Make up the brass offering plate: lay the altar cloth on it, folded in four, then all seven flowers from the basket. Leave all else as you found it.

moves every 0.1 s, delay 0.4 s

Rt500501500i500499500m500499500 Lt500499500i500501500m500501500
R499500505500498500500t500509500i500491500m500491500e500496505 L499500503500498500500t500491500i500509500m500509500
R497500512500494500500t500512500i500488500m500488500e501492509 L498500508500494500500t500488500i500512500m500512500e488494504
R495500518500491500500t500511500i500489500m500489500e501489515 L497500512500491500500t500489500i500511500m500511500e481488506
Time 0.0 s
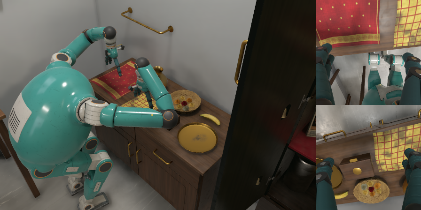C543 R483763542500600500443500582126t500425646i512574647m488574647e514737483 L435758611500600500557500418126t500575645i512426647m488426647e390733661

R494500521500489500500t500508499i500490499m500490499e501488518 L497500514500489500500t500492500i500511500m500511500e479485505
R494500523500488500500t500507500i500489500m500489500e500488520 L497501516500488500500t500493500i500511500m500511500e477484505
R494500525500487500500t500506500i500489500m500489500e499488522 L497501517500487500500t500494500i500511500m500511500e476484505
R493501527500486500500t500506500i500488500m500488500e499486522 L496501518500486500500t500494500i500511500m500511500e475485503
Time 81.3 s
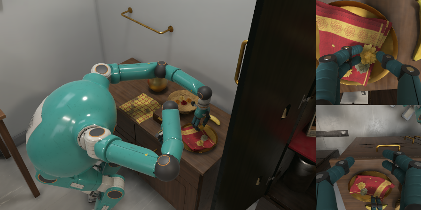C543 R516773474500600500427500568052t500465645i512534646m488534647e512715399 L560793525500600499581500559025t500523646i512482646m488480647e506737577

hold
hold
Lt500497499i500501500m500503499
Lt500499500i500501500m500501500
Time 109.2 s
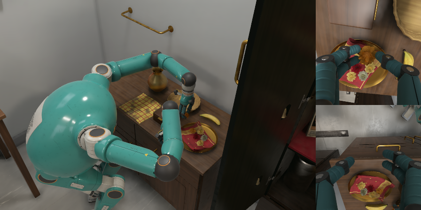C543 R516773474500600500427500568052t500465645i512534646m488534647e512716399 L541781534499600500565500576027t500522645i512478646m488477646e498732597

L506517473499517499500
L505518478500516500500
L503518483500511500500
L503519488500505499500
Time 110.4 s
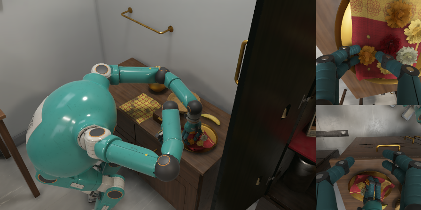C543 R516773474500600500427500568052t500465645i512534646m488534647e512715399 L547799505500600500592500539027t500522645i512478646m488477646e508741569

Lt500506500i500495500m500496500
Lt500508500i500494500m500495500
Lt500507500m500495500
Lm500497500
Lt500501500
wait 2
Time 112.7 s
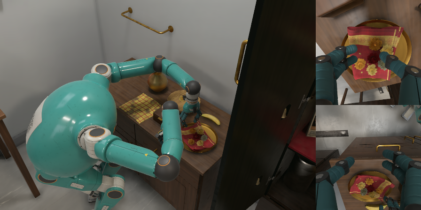C543 R516773474500600500427500568052t500465645i512534646m488534647e512716399 L545783526500600500593500538041t500530646i512472646m488471647e503733588

L496500553
L497503552501501500500e474494529
L496505549
L496507545500501500500
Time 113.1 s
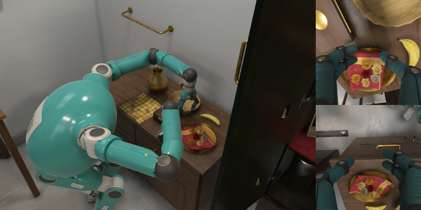C543 R516773474500600500427500568052t500465645i512534646m488534647e512716399 L542780548500600499593500536041t500530646i512472646m488471647e494731604

L497509542500501500500
L498511537
L498512532500501500500
L498513526500501500500
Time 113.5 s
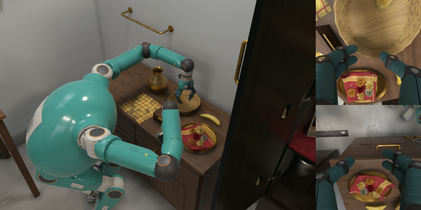C543 R516773474500600500427500568052t500465645i512534646m488534647e512715399 L540781570500600500594500535041t500530646i512472646m488471647e482729617

L498513521501501500500
L499513515
L499513511
L500513507
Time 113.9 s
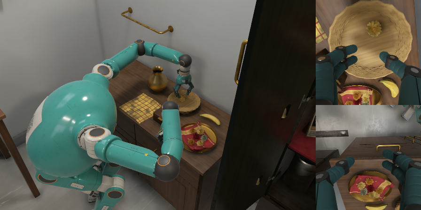C543 R516773474500600500427500568052t500465645i512534646m488534647e512715399 L538786586500600499594500534041t500530646i512472646m488471647e474730623

L500512504
L500507501
hold
hold
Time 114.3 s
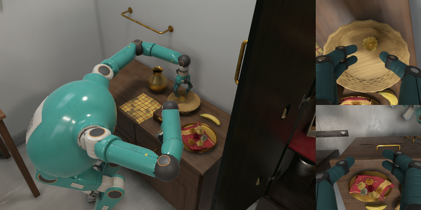C543 R516773474500600500427500568052t500465645i512534646m488534647e512715399 L538792593500600500595500533041t500530646i512472646m488471647e470731625

hold
hold
L501504500
L501508501
L501511501
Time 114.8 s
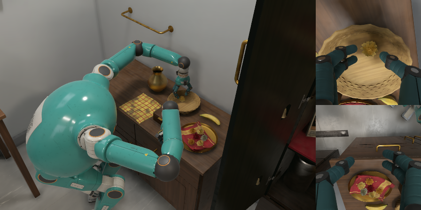C543 R516773474500600500427500568052t500465645i512534646m488534647e512715399 L538795594500600500594500533041t500530646i512472646m488471647e470732626

L501511501
L500511501
L500509501
L500506500
hold
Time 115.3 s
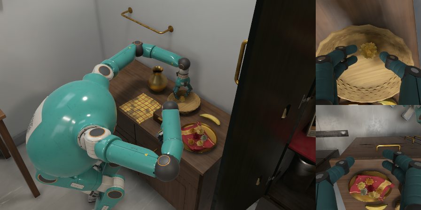C543 R516773474500600500427500568052t500465645i512534646m488534647e512715399 L538798594500600500594500533041t500530646i512472646m488471647e470733625

L500500500
hold
Lt500496500i500504500m500504500
Lt500495500i500505500m500505500
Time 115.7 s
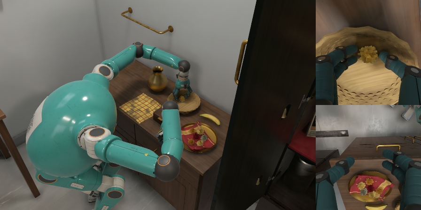C543 R516773474500600500427500568052t500465645i512534646m488534647e512715399 L538801595500600500594500533041t500530646i512472646m488471647e471735625

Lt500495500
Lt500495500i500505500m500505500
Lt500495500i500504500m500505500
Lt500495500i500504500m500505500
Lt500499500i500504500m500499500
Li500504500m500499500
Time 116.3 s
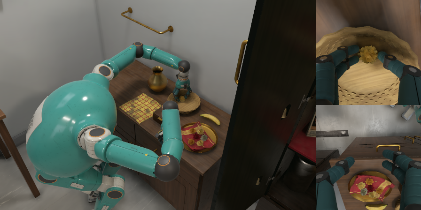C543 R516773474500600500427500568052t500465645i512534646m488534647e512715399 L538801595500600500594500533033t500525645i512476646m488475646e471735625

Lt500498499i500501500m500502499
Lt500494498i500502499m500505499
Li500501499
Lt500495499m500503499
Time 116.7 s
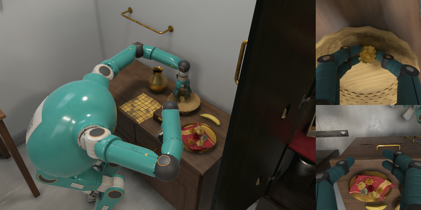C543 R516773474500600500427500568052t500465645i512534646m488534647e512715399 L538801595500600500594500533027t500522646i512480647m488478647e471735625

Lt500496499i500502499
hold
Lm500504499
L500499500
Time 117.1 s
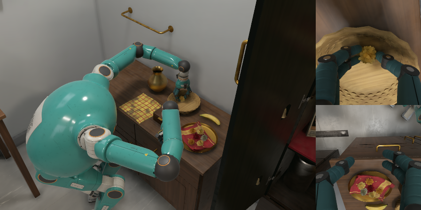C543 R516773474500600500427500568052t500465645i512534646m488534647e512715399 L538801595500600500594500533026t500522645i512480646m488478647e471735625

L500493499
L501485497
L501481494
L500480490t500496499e503490498
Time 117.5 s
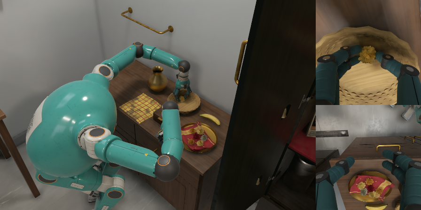C543 R516773474500600500427500568052t500465645i512534646m488534647e512715399 L538801595500600500594500533026t500521645i512480646m488478647e471735625

L499480486
L500480481
L501482475500499500500i500503499
L501483469
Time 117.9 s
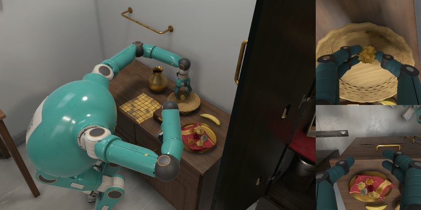C543 R516773474500600500427500568052t500465645i512534646m488534647e512715399 L538797594500600500594500533026t500521645i512480646m488478647e471733625

L501484464499499501500
L502486459t500495499m500505499
L502490455500499500500
L502493452
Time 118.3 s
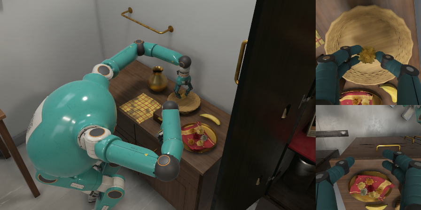C543 R516773474500600500427500568052t500465645i512534646m488534647e512716399 L539788585500600500594500533026t500521645i512480646m488478647e474730623

L501495450e525499473
L501498450
L502502450499499500500
L502506452
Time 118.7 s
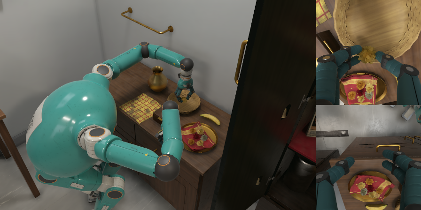C543 R516773474500600500427500568052t500465645i512534646m488534647e512715399 L540782568500600500594500535025t500521646i512480646m488478647e483730616

L502508455500499500500
L502510458
L501513462
L500515467
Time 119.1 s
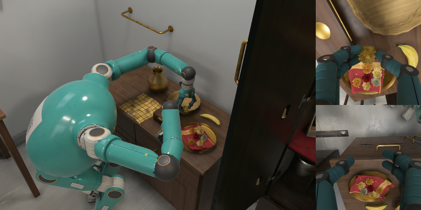C543 R516773474500600500427500568052t500465645i512534646m488534647e512715399 L541781546500600500594500535025t500521646i512480646m488478647e494731604

L500517473499499500500
L501518478
L501519484
L500519488
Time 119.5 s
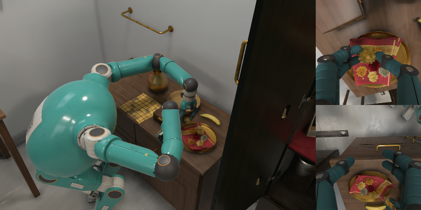C543 R516773474500600500427500568052t500465645i512534646m488534647e512715399 L542785528500600500593500536025t500521646i512480646m488478647e502734590

L500518493
L500515496500500499500
L500509499
L500503500
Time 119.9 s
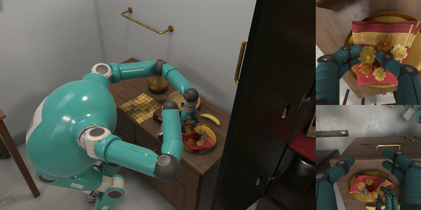C543 R516773474500600500427500568052t500465645i512534646m488534647e512715399 L542793518499600499593501537025t500521646i512480646m488478647e504738583

hold
L500500500
Lm500504499
Lt500498499i500499500m500502499
